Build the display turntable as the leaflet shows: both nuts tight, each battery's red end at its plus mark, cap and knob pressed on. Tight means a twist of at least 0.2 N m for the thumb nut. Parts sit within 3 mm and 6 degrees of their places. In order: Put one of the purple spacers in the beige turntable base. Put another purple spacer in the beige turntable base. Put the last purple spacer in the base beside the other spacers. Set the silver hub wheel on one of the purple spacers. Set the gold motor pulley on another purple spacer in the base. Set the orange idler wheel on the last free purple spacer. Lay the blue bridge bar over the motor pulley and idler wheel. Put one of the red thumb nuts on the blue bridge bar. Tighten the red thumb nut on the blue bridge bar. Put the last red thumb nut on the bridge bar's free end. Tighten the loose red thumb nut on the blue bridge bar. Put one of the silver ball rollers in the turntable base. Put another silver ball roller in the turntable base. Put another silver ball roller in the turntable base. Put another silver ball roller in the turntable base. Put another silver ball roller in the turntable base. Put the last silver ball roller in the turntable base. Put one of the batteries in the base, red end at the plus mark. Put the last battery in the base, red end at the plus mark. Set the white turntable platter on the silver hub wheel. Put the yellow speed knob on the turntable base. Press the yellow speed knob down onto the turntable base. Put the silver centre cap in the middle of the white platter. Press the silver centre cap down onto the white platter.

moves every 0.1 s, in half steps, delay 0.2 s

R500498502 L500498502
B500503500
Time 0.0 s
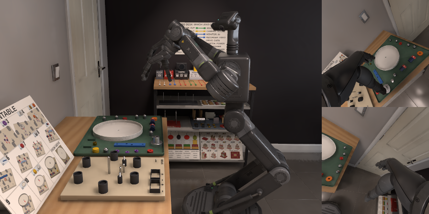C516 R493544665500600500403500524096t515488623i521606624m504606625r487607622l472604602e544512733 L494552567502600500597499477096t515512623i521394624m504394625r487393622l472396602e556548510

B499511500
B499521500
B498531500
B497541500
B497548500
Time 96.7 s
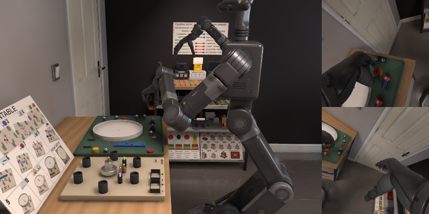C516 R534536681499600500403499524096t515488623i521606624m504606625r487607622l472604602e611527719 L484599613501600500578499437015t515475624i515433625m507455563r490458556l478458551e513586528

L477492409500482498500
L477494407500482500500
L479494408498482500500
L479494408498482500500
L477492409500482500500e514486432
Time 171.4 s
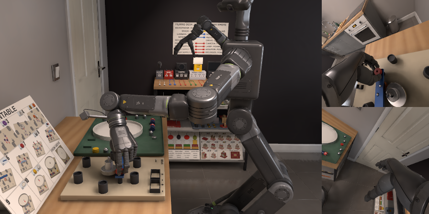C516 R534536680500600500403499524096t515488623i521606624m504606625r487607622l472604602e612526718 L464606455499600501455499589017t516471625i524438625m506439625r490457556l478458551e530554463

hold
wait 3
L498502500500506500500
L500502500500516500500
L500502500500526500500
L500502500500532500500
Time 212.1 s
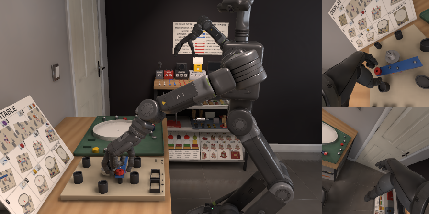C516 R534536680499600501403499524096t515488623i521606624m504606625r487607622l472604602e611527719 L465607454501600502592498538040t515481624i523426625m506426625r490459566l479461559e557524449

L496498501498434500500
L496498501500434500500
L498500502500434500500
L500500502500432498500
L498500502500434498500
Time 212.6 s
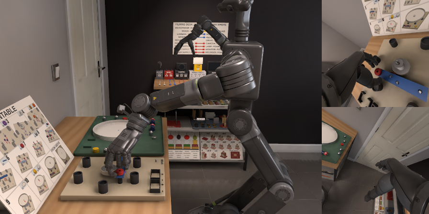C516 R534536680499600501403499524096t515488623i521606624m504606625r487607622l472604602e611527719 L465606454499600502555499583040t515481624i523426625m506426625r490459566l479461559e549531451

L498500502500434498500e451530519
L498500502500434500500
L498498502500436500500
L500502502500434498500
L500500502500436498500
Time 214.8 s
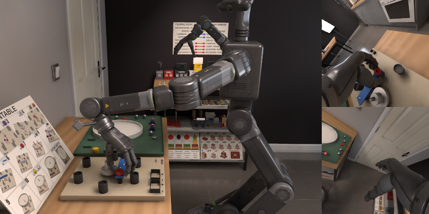C516 R534536680500600500403499524096t515488623i521606624m504606625r487607622l472604602e611527719 L464607455499600500408499540039t515480624i523426625m506426625r490459566l479461559e517546471

Lt500496500i500505500m500505500
Lt500496500i500505500m500505500
Lt500496500i500505500m500505500
Lt501500500i500505500m500505500
Lt500501500i500505500m500505500
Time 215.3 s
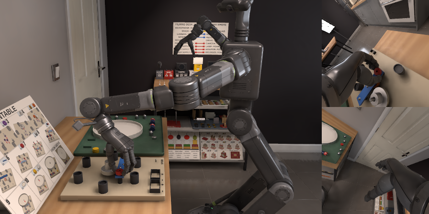C516 R534536680500600500403499524096t515488623i521606624m504606625r487607622l472604602e611527719 L464607455499600500408499540023t515473625i523435625m506435625r490459566l479461559e517546471

Lt500497499i500501499m500501499
Lt501483496i499506498m500505498r500500498l500500499
Lt503472491i498511496m500510495r500500497l500500497
Lt503468488i498515495m499513494
Lr500500497l500500497
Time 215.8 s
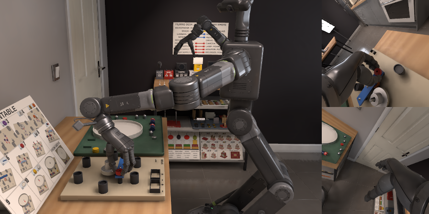C516 R534536680500600500403499524096t515488623i521606624m504606625r487607622l472604602e611527719 L464607455499600500408499540019t515472624i524438625m506438625r490459565l479461559e517546471

Li498516494m499514493r500500497
Lt503470488i497516494r500500497l501499498
Lm500514494r500500497l501499498
hold
Lr500499497l500500498
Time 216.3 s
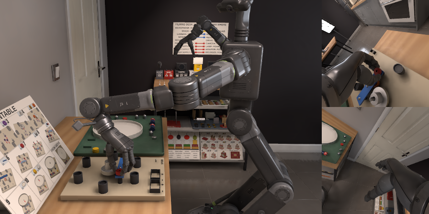C516 R534536680500600500403499524096t515488623i521606624m504606625r487607622l472604602e611527719 L464607455499600500408499540017t515470624i524438625m506439625r490459560l479460555e517546471

hold
hold
L502498500500508500500r499499498l500499499
L502498500500518500500
L502498500500528500500
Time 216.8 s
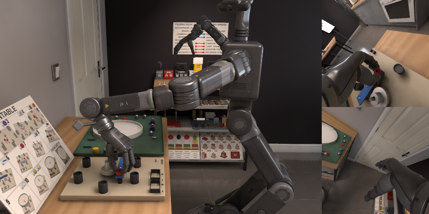C516 R534536680500600500403499524096t515488623i521606624m504606625r487607622l472604602e611527719 L464607455499600500409499541017t515471624i524438625m506439625r490458557l479459552e517546471

L500498500500534500500
L500498500500538500500
L500498500500540502500
L500498500500542502500
L500498500500540500500
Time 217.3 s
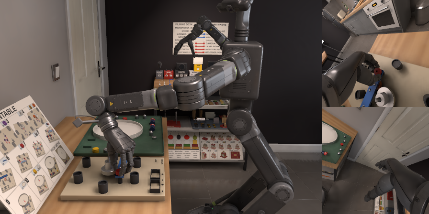C516 R534536680500600500403499524096t515488623i521606624m504606625r487607622l472604602e611527719 L464607455499600501426499567017t515470624i524438625m506439625r490458556l479459551e522544466

L500498500500540500500
L500498500498540500500
L500498500500540500500
L500498500500540500500
L502498500500540500500
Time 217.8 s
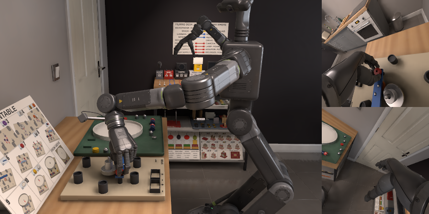C516 R534536680500600500403499524096t515488623i521606624m504606625r487607622l472604602e611527719 L464607455499600501455499589017t515470624i524438625m506439625r490458556l479459551e528542462

L502498500500538500500
L500498500500538500500
L500498500500540500500
L500498500500540500500
L500498502500540500500
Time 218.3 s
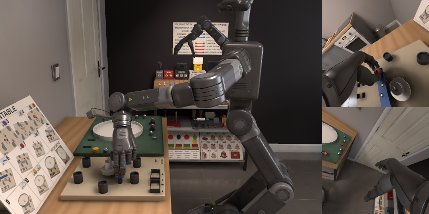C516 R534536680500600500403499524096t515488623i521606624m504606625r487607622l472604602e611527719 L465607455500600501489499599017t515471624i524438625m506439625r490458556l479459551e535539457

L498498502500540500500
L498498502500540502500
L498498502500540502500
L498498500500540500500
L498498502502540500500
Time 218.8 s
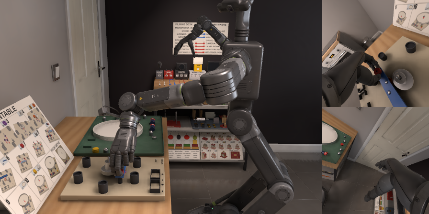C516 R534536680499600500403499524096t515488623i521606624m504606625r487607622l472604602e611527719 L465607455500600501524499597017t515470624i524438625m506439625r490458556l479459551e542535453

L498498502500540500500
L498498502500540500500
L498498502500540500500
L498498502500540500500
L498498502500540500500
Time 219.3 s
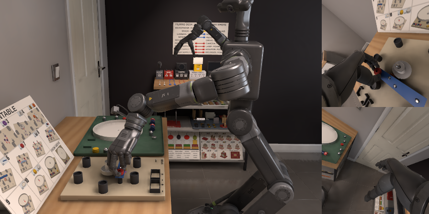C516 R534536680499600501403499524096t515488623i521606624m504606625r487607622l472604602e611527719 L465607455501600501557499582017t515470624i524438625m506439625r490458556l479459551e549531451

L498498502502540500500
L498498502502540500500
L498498502500540500500
L498498502500540502500
L499498504500540502500
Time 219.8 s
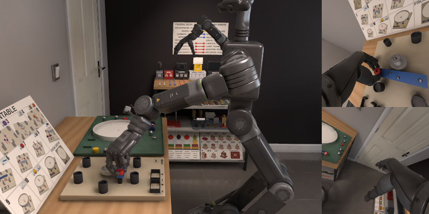C516 R534536680499600501403499524096t515488623i521606624m504606625r487607622l472604602e611527719 L465607454501600501583498556017t515470624i524438625m506439625r490458556l479459551e555527449

L499498504500538500500
L499498504500538500500
L499498504500540500500
L498498502500540500500
L500498502500540498500
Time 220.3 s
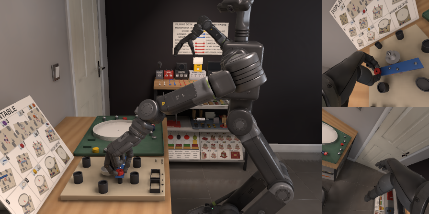C516 R534536680499600501403499524096t515488623i521606624m504606625r487607622l472604602e611527719 L465607454501600501597499524017t514470624i524438625m506439625r490458556l479459551e558524449

L498498502500540500500
L498498502500540500500
L500498502500540500500
L500498502500542498500
L500498502500542498500
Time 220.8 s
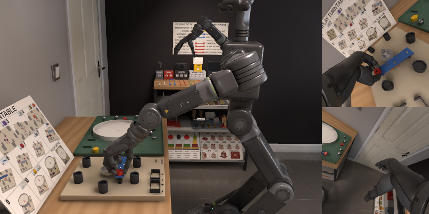C516 R534536680499600501403499524096t515488623i521606624m504606625r487607622l472604602e611527719 L465607454501600501599499488017t514470624i524438625m506439625r490458556l479459551e557525449

L498498502500542500500
L499498504500540500500
L499496504500540500500
L499498504500540500500
L501498504500542500500
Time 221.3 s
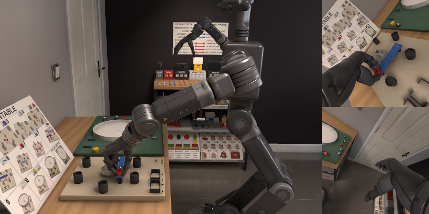C516 R534536680499600501403499524096t515488623i521606624m504606625r487607622l472604602e611527719 L464607454502600500589499454017t515470624i524438625m506439625r490458556l479459551e554528449

L501498504500540500500
L501498504500540500500
L501498504500540500500
L499498504498542500500
L499498504498540498500
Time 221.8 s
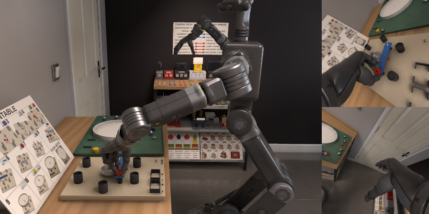C516 R534536680499600501403499524096t515488623i521606624m504606625r487607622l472604602e611527719 L464607454501600500566499425016t514470624i524439625m506439625r490458556l479459551e547532451

L499498504500540498500e459512518
Re500500500 L498498502500540498500
L498498502500540500500
L499500504500540500500
L499500504498540500500
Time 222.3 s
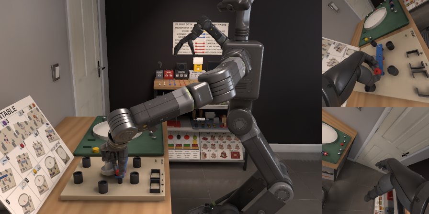C516 R534536680500600501403499524096t515488623i521606624m504606625r487607622l472604602e611527719 L464607454501600500535499406016t515470624i524439625m506439625r490458556l479459551e537537455

L498498502498538498500
L500498502498540498500
L500500502500540498500e448508536
Re500500500 L500500502500538500500
L500498502498532498500t505469487m500514493r500499500l500500499
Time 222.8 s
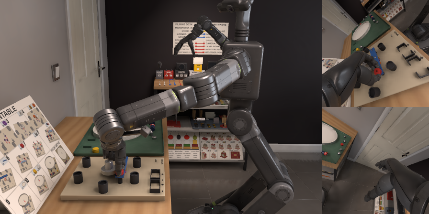C516 R534536680499600501403499524096t515488623i521606624m504606625r487607622l472604602e611527719 L464607454500600500500500400016t515470624i524439625m506439625r490458556l479459551e525541463

L501500504498524498500
L501500504498512498500
hold
hold
Lt501484495i498508497m499507497
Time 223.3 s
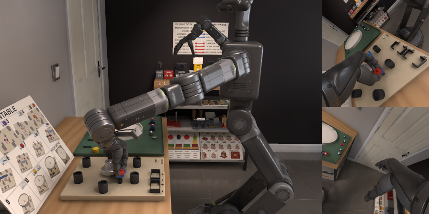C516 R534536680500600501403499524096t515488623i521606624m504606625r487607622l472604602e611527719 L464607454500600499482499402017t516471624i524439625m507439625r490457556l478459550e519542468

L502498502t500499500i500500501m500501500
Lt500501500i500499500m500499500
Lt501501500i500498500m500498500
Lt501501500i500498500m500497500
L500498500500500500500t501501500i500497500m500497500
Lt500506499i500492500m500491500r500502503l501502502
L500498502t499508500i500490500m500490500r500503504l500502505
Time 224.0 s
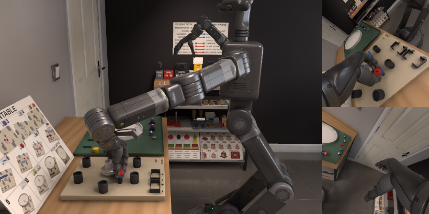C516 R534536680500600500403499524096t515488623i521606624m504606625r487607622l472604602e611527719 L464607454501600499482499402023t516474625i524436625m507436625r490457556l478459550e518542469

Lt499506500r500502506l500501504
Lt500502500l500500506
hold
Lr500500502
Lr500500502
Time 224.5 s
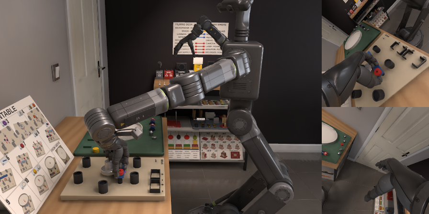C516 R534536680500600500403499524096t515488623i521606624m504606625r487607622l472604602e611527719 L464607454500600499482499402040t515481624i524426626m507426625r490460562l478461557e519542468

Lr500500502l501500501
Lr500500502
hold
L500498500500494500500
L500496500500482500500
L500496502500464500500
L500496502500448500500
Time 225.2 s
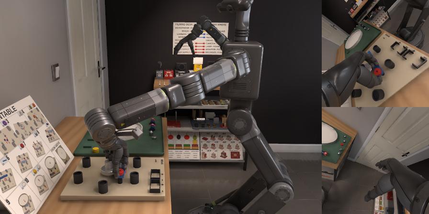C516 R534536680500600500403499524096t515488623i521606624m504606625r487607622l472604602e611527719 L464607454501600499488499401040t515481624i524426626m507426625r490460566l479461559e520541467

L502496502500438500500
L500494502500434500500
L500496502500432502500
L500498500500434502500
L500498500500434502500
